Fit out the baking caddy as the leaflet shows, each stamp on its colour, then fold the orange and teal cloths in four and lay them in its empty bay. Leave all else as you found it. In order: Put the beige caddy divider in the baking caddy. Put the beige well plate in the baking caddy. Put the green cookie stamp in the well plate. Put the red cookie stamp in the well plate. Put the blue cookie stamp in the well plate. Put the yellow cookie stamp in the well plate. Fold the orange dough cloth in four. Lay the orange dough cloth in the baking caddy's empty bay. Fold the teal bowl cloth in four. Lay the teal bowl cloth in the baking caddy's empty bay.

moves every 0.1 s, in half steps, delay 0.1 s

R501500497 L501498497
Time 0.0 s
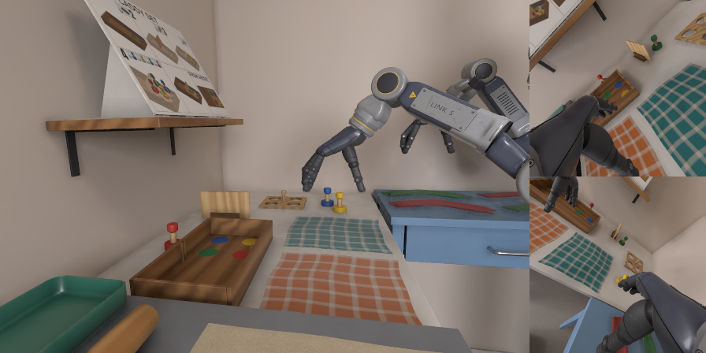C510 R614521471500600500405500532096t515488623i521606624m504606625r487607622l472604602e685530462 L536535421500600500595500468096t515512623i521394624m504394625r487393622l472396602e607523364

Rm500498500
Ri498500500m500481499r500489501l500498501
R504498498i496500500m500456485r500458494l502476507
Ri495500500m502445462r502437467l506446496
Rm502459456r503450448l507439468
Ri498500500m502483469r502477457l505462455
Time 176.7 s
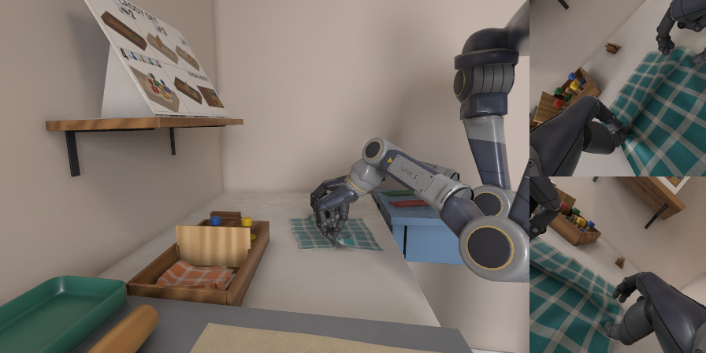C510 R543570486463593503407463506043t515518624i524576625m506577625r490540566l478539560e633550429 L539570437500600500591500460000t516458624i523453625m508451626r490457556l478458551e585546356

R507506497e502498495
R512504497t500498500
R518502496
R522502494t500495501
R523502493
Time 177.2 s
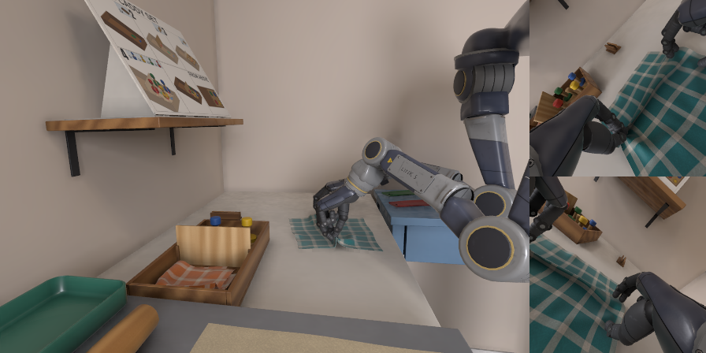C510 R546571486463593503408462506041t515521624i524576625m506577625r490540567l478539560e633549424 L538570437500600500591500460000t516458624i523453625m508451626r490457556l478458551e585546356

R522502494499500498500t500494501
R513504494498500487500t499493501
R503508496499498474500t500492501
R497510499497498466500
R496510500496500464500t500491501
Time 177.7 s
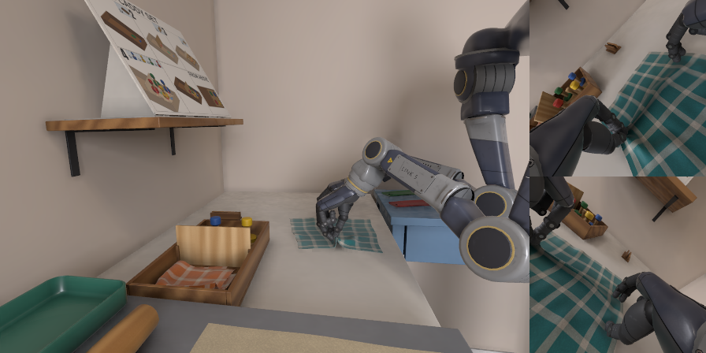C510 R549572485478598501403478506042t515520624i524576625m506577625r490540567l478539560e635551432 L538570437500600500591500460000t516458624i523453625m508451626r490457556l478458551e585546356

R496510500498500468500
R498510501499500474500t500491500
R500508500499502485500
R502506499
hold
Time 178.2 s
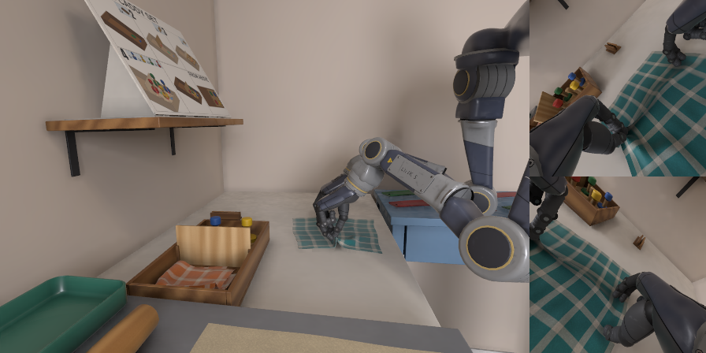C510 R548573485497600500400497507048t515513624i524576625m506577625r490540567l478539560e637552449 L538570437500600500591500460000t516458624i523453625m508451626r490457556l478458551e585546356

Rt501498500
Rt501499500
Rt501503500i500496500m500496500
Rt500505500i500495500
Rt500505500i500495500m500495500
R502504499500500500500t500505500i500495500m500495500
Rt501505500i500495500
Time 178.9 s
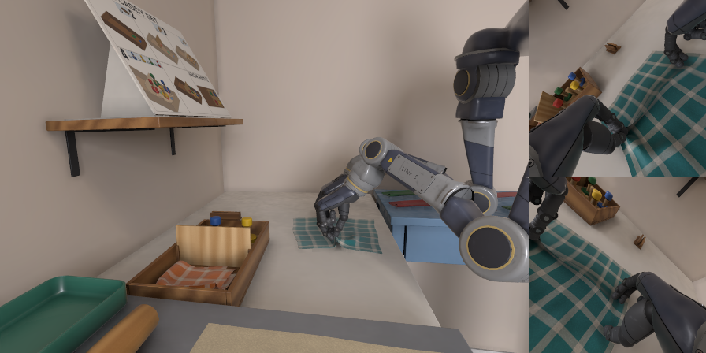C510 R549573485497600500400497507042t514515624i524571625m506572625r490540567l478539560e637552449 L539570437500600500591500460000t516458624i523453625m508451626r490457556l478458551e585546356

Rt501505500i500495500m500495500
Rt500505500i500495500m500496500
Rt500506500i500495500m500495500
Ri500495500m500495500
Rt500506500i500495500m500495500
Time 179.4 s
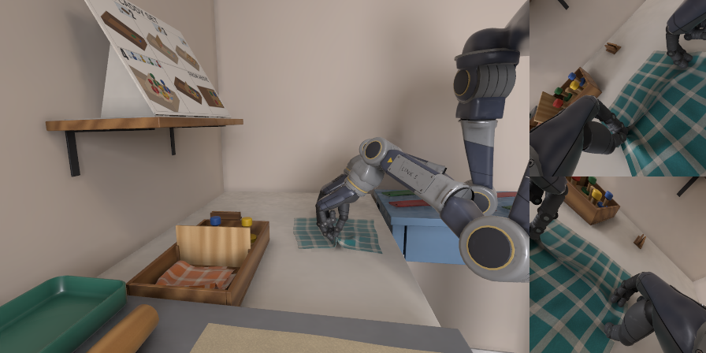C510 R549573485497600500400497507030t514519624i524564625m506565625r490540567l478539560e637552449 L539570437500600500591500460000t516458624i523453625m508451626r490457556l478458551e585546356

Rt501506500i500495500m500495500
Rt501506500i500495500m500495500
Rt501507500i500494500m500495500
Rt500507500i500494500m500495500
Rt500507500i500494500m500495500
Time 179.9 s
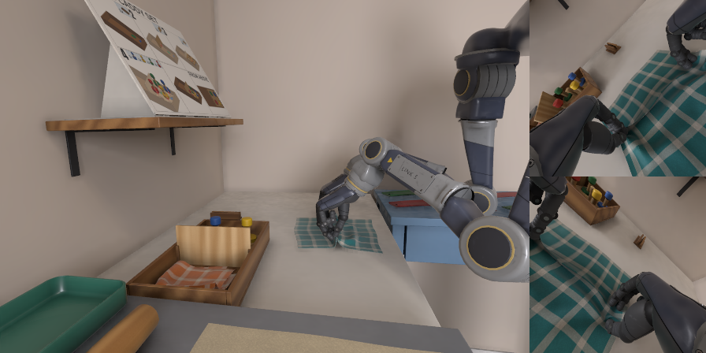C510 R549573485497600500400497507017t515524625i524556626m506557625r490540567l478539560e637552449 L539570437500600500591500460000t516458624i523453625m508451626r490457556l478458551e585546356

Rt500507500i500493499m500495500
Rt500507500i500493499m500495500
Rt500507500m500495500
Rt501508500m500495500
Rt501505499m500498499
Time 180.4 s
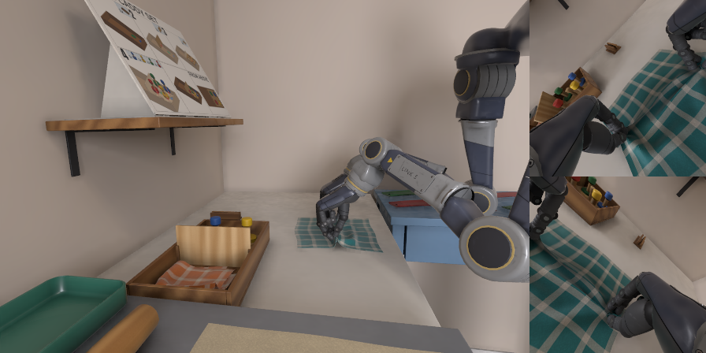C510 R549573485497600500400497507002t514531625i524547625m506550626r490540567l478539560e637552449 L539570437500600500591500460000t516458624i523453625m508451626r490457556l478458551e585546356

Rt501511497i499497499m500496498r500500499l501500499
Rt502518494i498494498m499493496r500500497l501500497
R499504498t502522493i497492497m499490495
R501496497m499491495r500500497l501500497 L502494499
R502486499r500500497l501500497 L502488499
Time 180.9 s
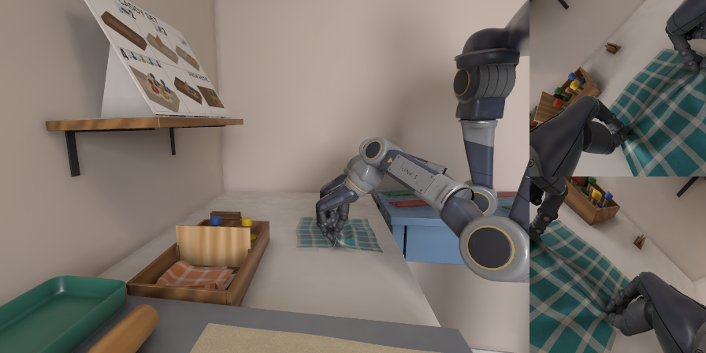C510 R549573485497600500400497507000t514535625i524545624m506548625r490540564l479539557e637552449 L539570437500600500591500460000t516458624i523453625m508451626r490457556l478458551e585546356

R503472501t503519493r500500497 L499482498
R502462499r500500497l500500498 L501478497
R501466497r500500497l500500498 L502480499
R501476497l500500498 L502488499
R502486499r500501498l500501498e502498523 L501494497
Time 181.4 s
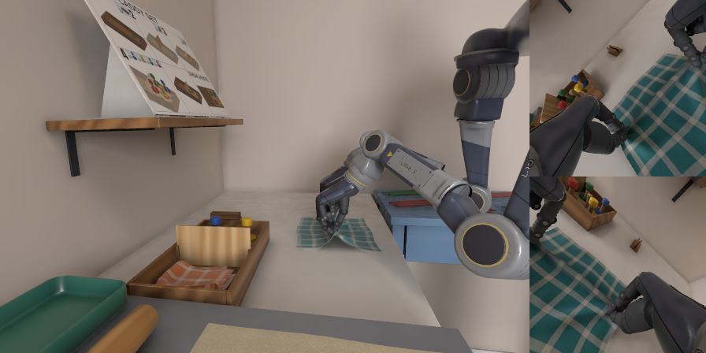C510 R549566485497600500400497507000t514539624i523542623m505548625r490540559l479539554e636552455 L538565437500600500591500460000t516458624i523453625m508451626r490457556l478458551e583546357

Rr500501498e504498513
Rl500501499
Rr500501499l500501499
hold
Rr499501499l500501499
Rr499501499
Rr500501499
Rr500502499
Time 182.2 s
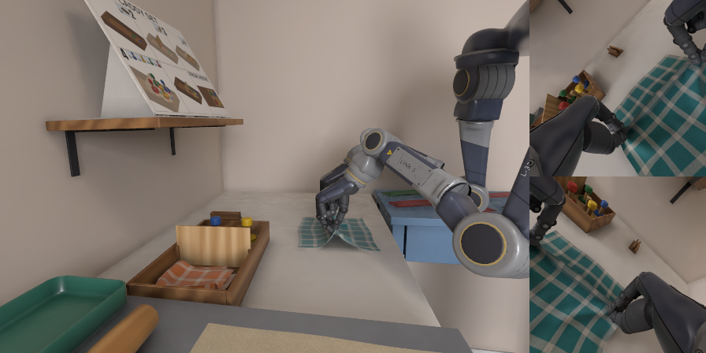C510 R549565485497600500400497507000t514539624i523542623m505548625r490543556l478542551e637551457 L538565437500600500591500460000t516458624i523453625m508451626r490457556l478458551e583546357

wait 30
R505484497502498499500 L505484497
R509466496 L510466497
R515444495499498498500 L516444497500498500500
R522428496498496496500 L522426496500496500500
R526422494 L529422495500496500500
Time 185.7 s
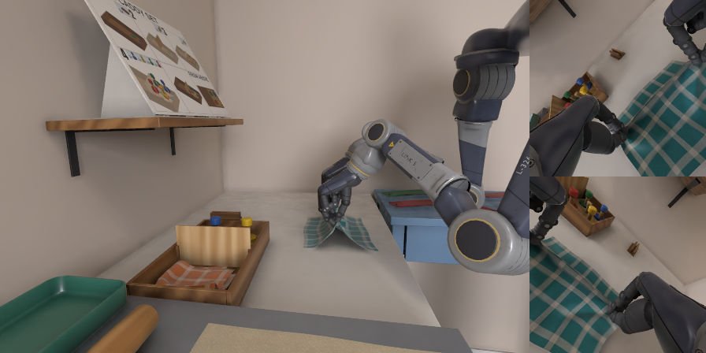C510 R551556484498600500400498505000t514539624i523542623m505548625r490543556l478542551e636549466 L541556437500600500592500461000t516458624i523453625m508451626r490457556l478458551e580543361

R528426493501498497500 L530428492
R531436492 L531438492499498498500
R531450492500498500500 L530450492500498500500
R517478494499498503500 L517478494499500503500
R501506497500500504500 L501506497500500504500e497502490
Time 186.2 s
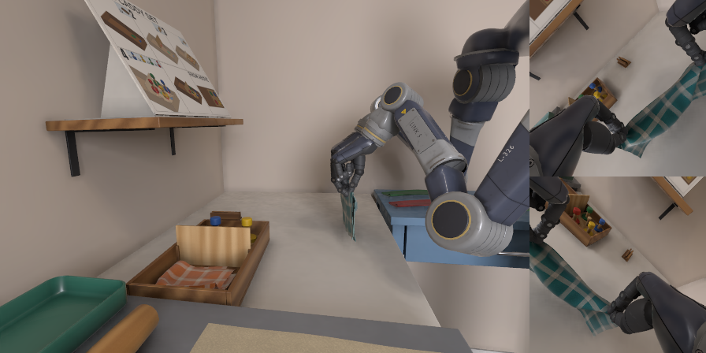C510 R559539483499600500400499503000t513539624i523542623m505548625r490543556l478542551e634546476 L548539435499600501593501463000t516458624i523453625m508451626r490457556l478458551e577540366

R485532501501500506500 L485532501501500506500
R473550504502500508500 L472550502502500508500
R465552506502500508500e509514454 L467552505502500508500
R463548507503500507500e505508469 L462550505502500508500
R460546508503500507500e500506478 L459546507503500507500
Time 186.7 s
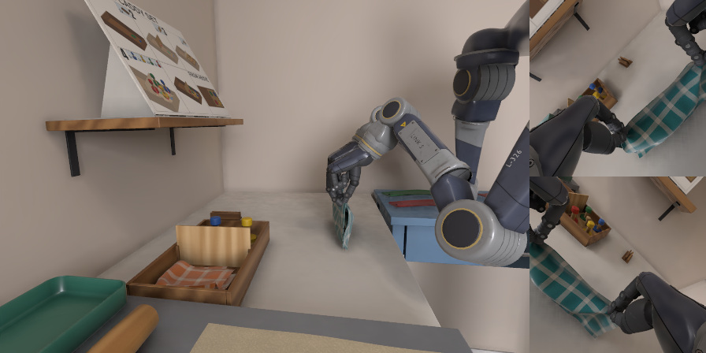C510 R552550484493600501400493503000t513539624i523542623m505548625r490543556l478542551e636550464 L542550437493600501593507463000t516458624i523453625m508451626r490457556l478458551e580543360

R455544508502500508500e498504487 L455544508503500507500
R455542508502500508500e497502495 L454542506502500508500
R458540509502500508500e496500502 L456540506502500508500
R460536508503500507500 L459536507503500505500
R461532507503500505500 L461534506503500505500
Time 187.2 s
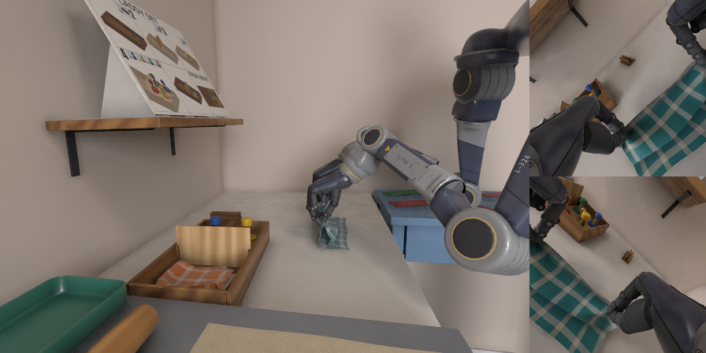C510 R539562487487599502401487503000t514539624i523542623m505548625r490543556l478542551e635550464 L529562439487599502592513463000t516459624i523453625m508452626r490457556l478458551e580544357

R461530507 L462532505503500505500
R463528507500502504500 L464528504
R474520506501502506500 L472520502502500504500
R484514503502500504500 L483514502
L493508499
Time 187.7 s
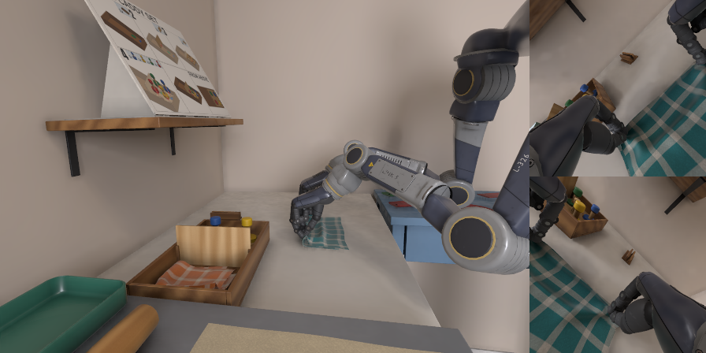C510 R530570490484599503401483503000t514539624i523542623m505548625r490543556l478542551e633549468 L519570441484599503591517463000t516459624i523453625m508452626r490457556l478458551e579544357

L499500498
R501498497
hold
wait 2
Rt503512496i499500500m500496497r500500501l500500501 L501498497t501487495i499506498m498506496r500500501
R502496499t502495500i503514504m501512501r500500503l501499503 L501496497t500502499i502492502m499492499r500502503l500500502
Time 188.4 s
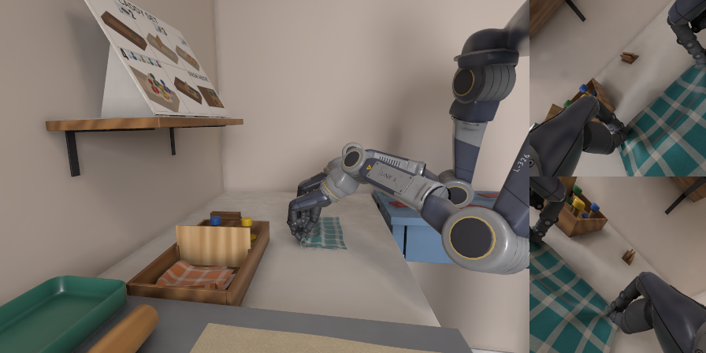C510 R529571490483599503401483503000t514539624i523543623m505548625r490543556l478542551e633549468 L519571441483599504591517463000t516459624i524453625m507452626r490457556l478458551e579544357

Rt501477501i502533504m501524501r500498507l501498507 Lt499519501i502475503m499482500r500501505l501503505
R501496497t501470501i503539502m501533500r500497508l500498504 Lt499526501i500472501m500478500r500502505l500502504
R501494497i499526499r500498506 L502496499t499522500i499482498m499479500l500501503
R504490498i498514498r500499503l500500502 L502490499t500510500i499489498r500500502l500500502
R504476500r500500502 L504476498i499495499m500494500r500500502
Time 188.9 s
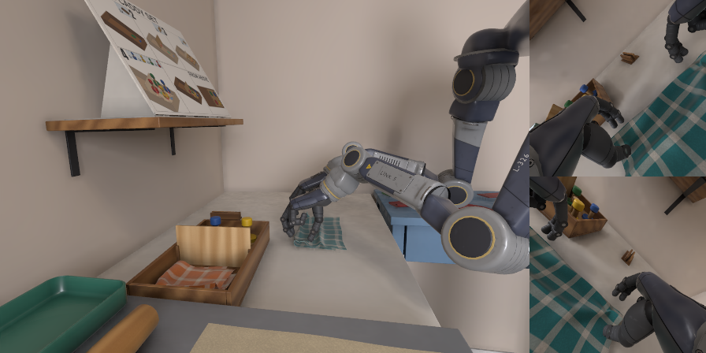C510 R529569490483599503401483503057t515511625i524582626m507583625r490540565l478539556e633549468 L519570441483599504591517463042t515483624i524426625m506425625r490459562l478461556e579544357

R509462505 L504466500500504500500r500500502l500500502
R525456519500498496500l501500502 L507468505498514501500r500500502
R543458535498496492500 L511478510497522499500t500500499r500500502l500500502
R557462548497494490500 L515488513496530497500
R564466556498492487500e515480546 L517496516498534496500l501500501
